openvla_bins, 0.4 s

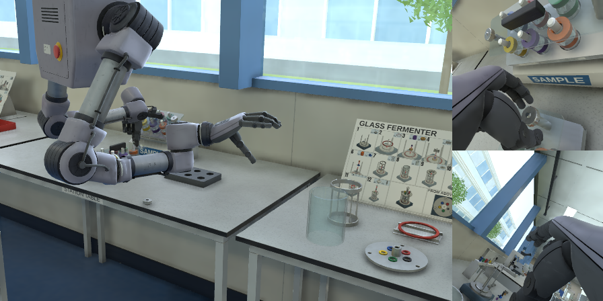R 99 -23 1284, 85 53 4, 52 -80 -29, 96, tips 15 -12 123, 26 105 124, 5 106 125, -16 106 122, -40 102 103. L -366 -37 2001, -3 96 27, 21 27 -94, 42, tips 15 -18 124, 23 -75 125, 5 -76 125, -11 -40 66, -27 -38 59. Base. Camera 1425, 3 -96 -27

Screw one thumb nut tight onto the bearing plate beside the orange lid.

128 128 128 128 128 128 255 128 128 128 128 128 128 128 128 128 128 128 128 128 128 128 128 128 128 128 128 128 78 128 126 128 128 132 128 128 132 128 128 128 128 128 128 128 128 128 128
